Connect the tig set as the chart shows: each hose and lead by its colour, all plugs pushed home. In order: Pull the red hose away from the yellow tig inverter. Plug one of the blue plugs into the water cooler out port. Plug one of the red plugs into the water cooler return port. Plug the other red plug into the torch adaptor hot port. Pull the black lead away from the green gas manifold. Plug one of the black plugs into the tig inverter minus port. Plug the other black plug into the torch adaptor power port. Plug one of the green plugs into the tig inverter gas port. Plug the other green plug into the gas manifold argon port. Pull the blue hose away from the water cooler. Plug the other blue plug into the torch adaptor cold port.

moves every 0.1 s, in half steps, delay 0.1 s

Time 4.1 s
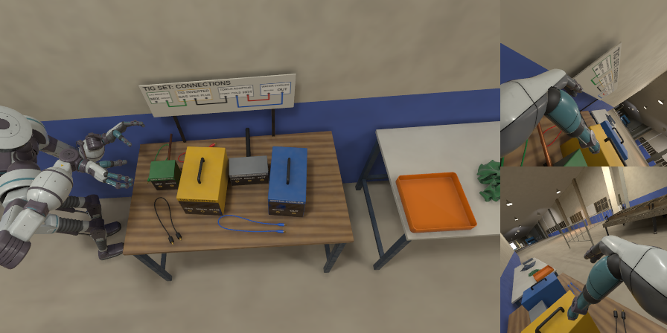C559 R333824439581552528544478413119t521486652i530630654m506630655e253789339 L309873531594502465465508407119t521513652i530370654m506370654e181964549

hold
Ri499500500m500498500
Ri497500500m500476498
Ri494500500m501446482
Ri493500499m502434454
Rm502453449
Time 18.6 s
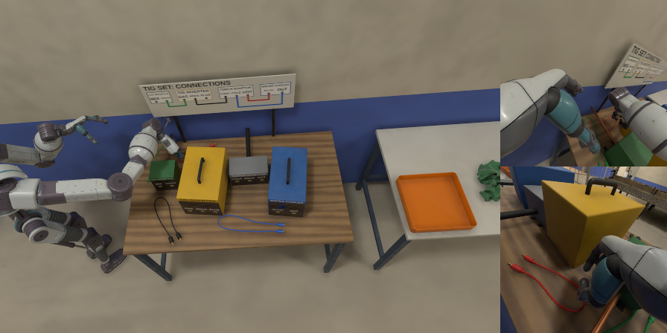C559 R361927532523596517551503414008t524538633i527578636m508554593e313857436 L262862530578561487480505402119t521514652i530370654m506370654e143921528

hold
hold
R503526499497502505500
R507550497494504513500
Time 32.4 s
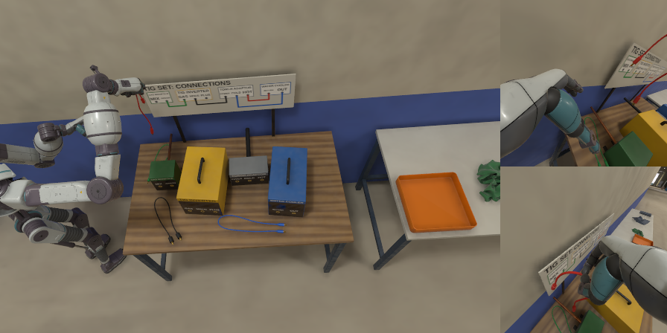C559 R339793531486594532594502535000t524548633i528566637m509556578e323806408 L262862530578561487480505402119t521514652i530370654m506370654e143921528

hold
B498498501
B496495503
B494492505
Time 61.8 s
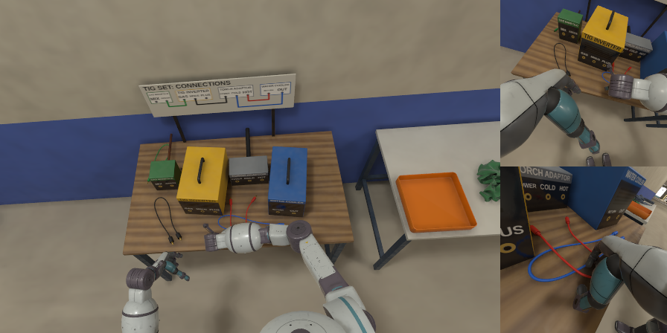C559 R443951405491598519589500545030t524523634i524593636m509554593e532868372 L395886345567574495540459418086t521514652i522370653m508443600e372885221

hold
hold
R500474500 Lt500497501i500510502
R503444499 L497500498t500494501i500514502
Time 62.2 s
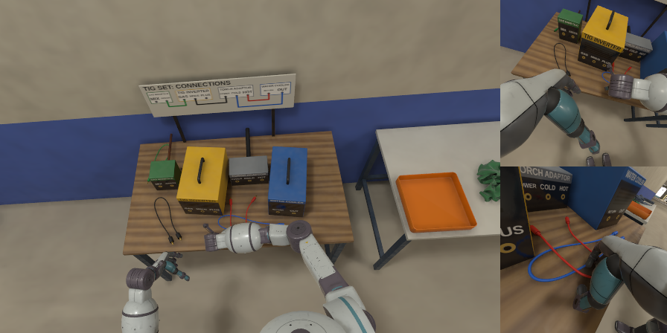C559 R443951405491598519589500545030t524523634i524593636m509554593e532868372 L395886345567574495540459418086t521514652i522370653m508445593e372885221

R522424502498492503500e548462533 L486500485503500502500t500491501i500515501
R549424500495482504500e584456544 L472504469507500504500t500490500i500511500
R573430500494472506500e615456546 L461508456509498505500t500490500i500510500
R584436500492468509500e633454539 L454508449509498508500t500490500i500510496
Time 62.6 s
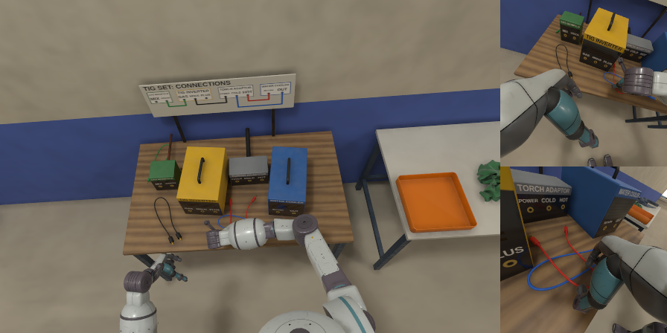C559 R448938405488598517586502551030t524523634i524593636m509554593e542861378 L391887342566575497540462417067t522504653i522388654m508445593e373885217

R588442502490466508500e640454531 L448512447511498509500t500489500i501511491e523510435
R586440505490466508500e639452521 L442514449511498509500t500490499i502510486
R585440507488466509500e638452511 L438522448512496507500t500490494i502509485
R583436510488466509500e637448501 L435524449512496507500t501489486i502508490
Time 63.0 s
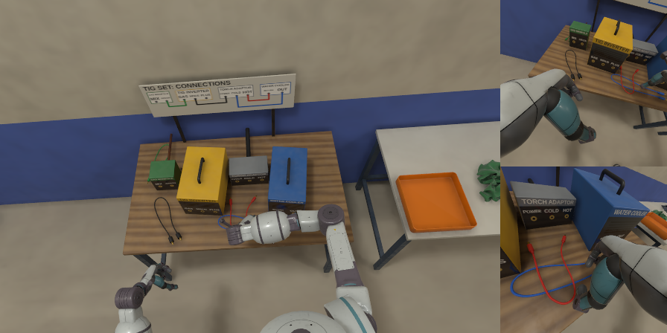C559 R465925404479597508571510569030t524523634i524593636m509554593e570852384 L380889331561579505544471415046t522491653i523403645m508445593e377887203

R582432512486466508500e632446494 L434530451512494507500t502489482i501509496
R582432512484466507500e628446486 L432536454511494509500t501491486i501509499
R578430514484466507500e623448479 L427540454511494509500t501492493i501505500
R577430516484466507500e618450471 L426538455512494507500t500491498i500503500
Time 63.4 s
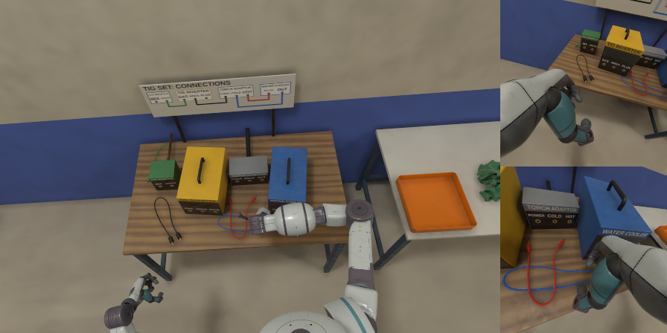C559 R482911406473596493552520583030t524523634i524593636m509554593e597841383 L366895321557581515549482415026t524476635i525415635m508445593e386892192

R578434514486466508500e612454465 L426538455510494506500t500492500
R581440514486466508500e605458461 L425536457510494506500t500499501i500502500
R582444512487466506500e600462455 L424532459509494508500t501500499i501506498m500500498
R583448510490466505500e592468453 L424530459509496508500t500502500i500501500m501500500
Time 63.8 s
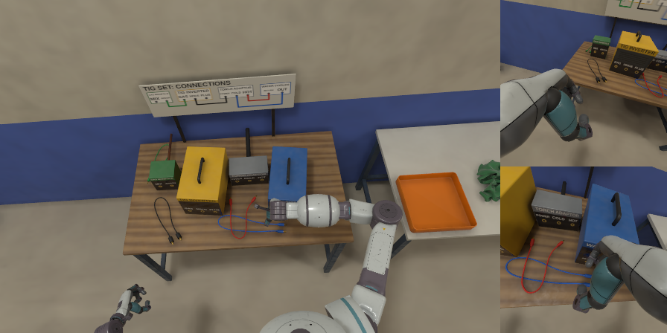C559 R499897408472593477529531591030t524523634i524593636m509554593e620831376 L350903312552582525553492416016t524468634i526418635m508446593e393896187

R581454509490466505500e587472450 L426526460509498508500t500497499i500499500m500500501
R580464507490466505500e577478451 L429526462509498505500t500496499i500501499m501500500
R571464506492470505500e565480455 L434518470507498504500t501492497i501507497m500500496
R562472505492474505500e552484461 L444518473504498505500t500499501i500499501m500500501
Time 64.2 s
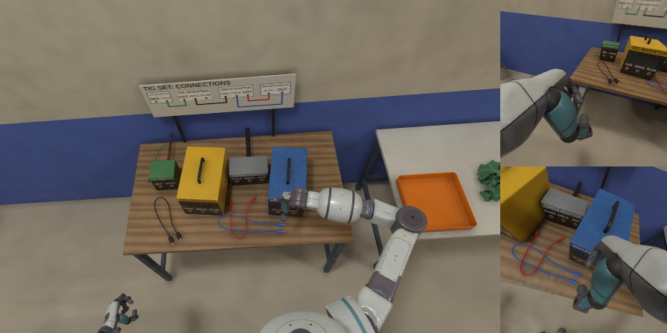C559 R516887409476590464504538593030t524523634i524593636m509554593e638825366 L334908304548582532555500417014t524467633i526419635m509446593e396898186

R549478504493480503500 L455514478504500505500m500500502
R537482504496484502500 L465510484504500505500i499495502
R521492501 L480508490t500501500
hold
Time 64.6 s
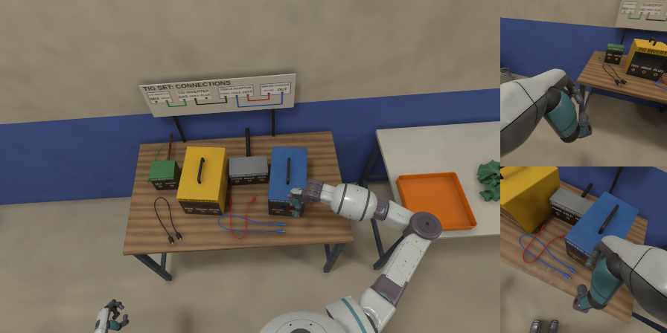C559 R527882409480588458489541591030t524523634i524593636m509554593e647822360 L324911299545582535555505417013t524465634i526419635m509446593e395898187

hold
hold
hold
B500497497
B500494494
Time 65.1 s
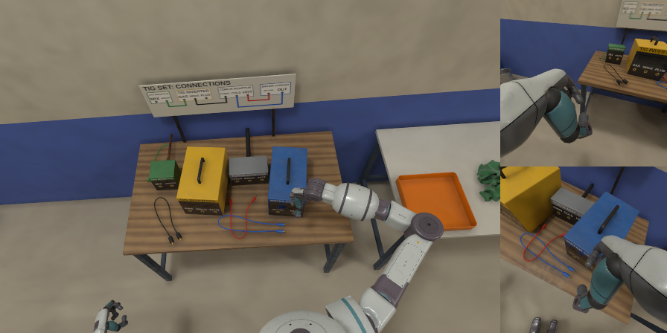C559 R528882409481588457488541590030t524523634i524593636m509554593e647822359 L323912299545582535555505417013t524465633i526418635m509446593e395898187

B500490491
B500487489
B500483486
B499480482
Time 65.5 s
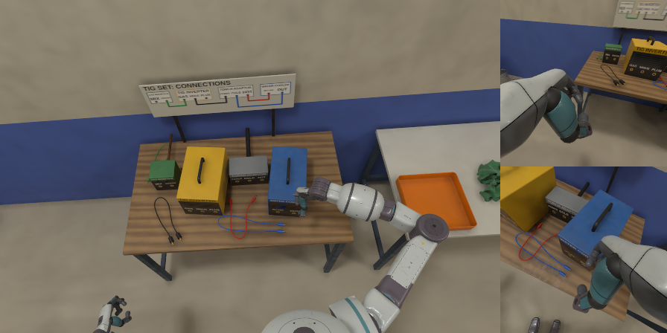C559 R535881410480588458490541591030t524523634i524593636m509554593e653822357 L328912305546582534553505416013t524465633i526418635m509446593e397898191

B499477480
B499475477
B499473475
B499470473
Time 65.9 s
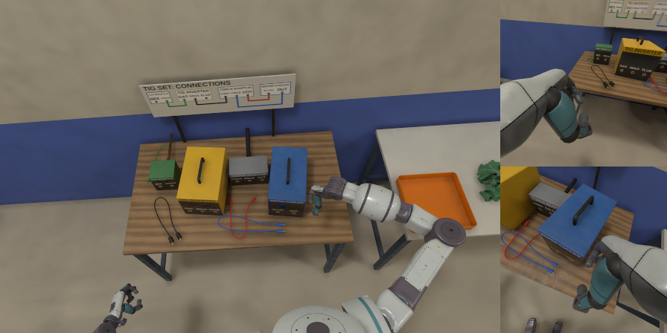C559 R553881412477588459495541591030t524523634i524593636m509554593e668822352 L340912318548582531549505413013t524465633i526418635m509446593e403898201

B499468472
B499466470
B499464468
B499462466
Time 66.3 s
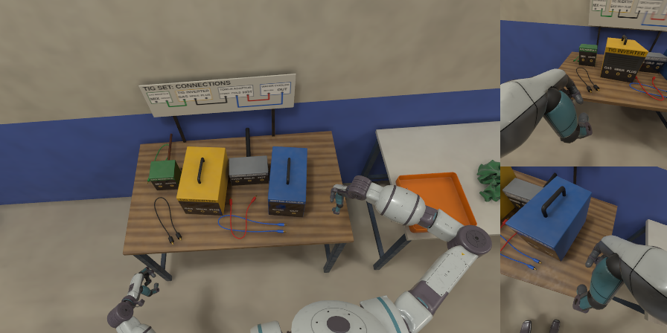C559 R579882413474588461503541591030t524523634i524593636m509554593e689822344 L359912337550582527541505409013t524465633i526418635m509446593e412898215

B498461465
B498460464
B498460464
B499460464
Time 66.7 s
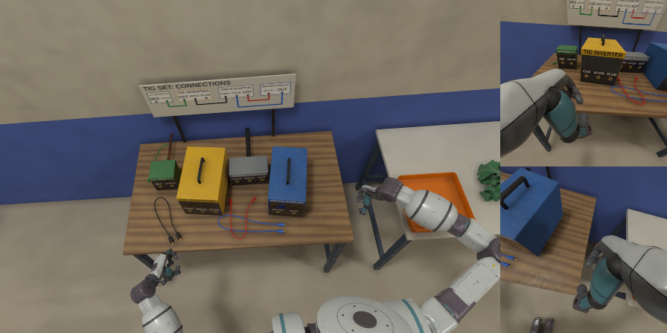C559 R611882411470588464512541590030t524523634i524593636m509554593e714822331 L385912358553582522531505405013t524465633i526418635m509446593e425898231

R500500500 B499460464
B499460464
B498460465
B498461465
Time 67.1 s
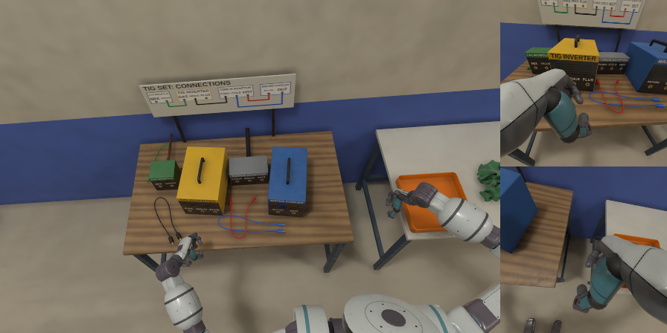C559 R644882405466588467522541588030t524523634i524593636m509554593e738822315 L413912377555582516521505402013t524465633i526418635m509446593e440898247

B498462466
B499464467
B499466469
B499468471
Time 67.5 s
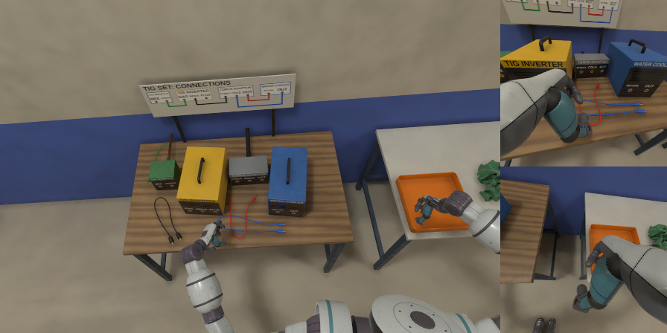C559 R675882396463588471530541586030t524523634i524593636m509554593e758822297 L443912392556582511511505401013t524465633i526418635m509446593e455898259

B499469473
B499471475
B499474477
B499478480
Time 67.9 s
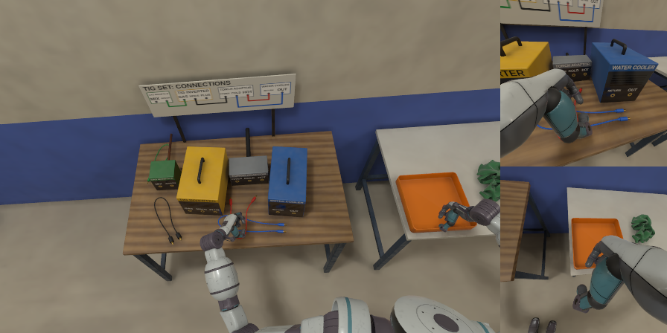C559 R699882388461588474537541583030t524523634i524593636m509554593e774822282 L467912402557582506503505400013t524465633i526418635m509446593e469898269

B500481482
B500483485
B500486488
B500489491
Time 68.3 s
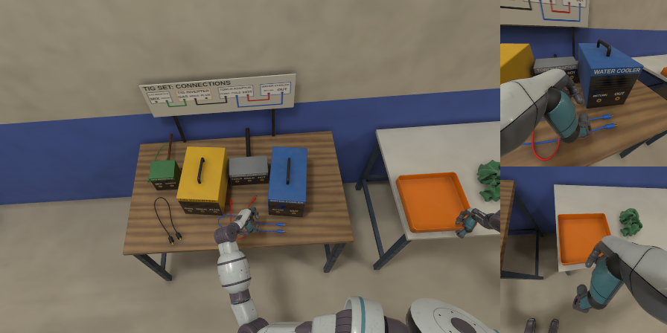C559 R714882380459588476542541581030t524523634i524593636m509554593e784822271 L483912407557582503498505400013t524465633i526418635m509446593e478898274

B500493494
B500497497
hold
hold
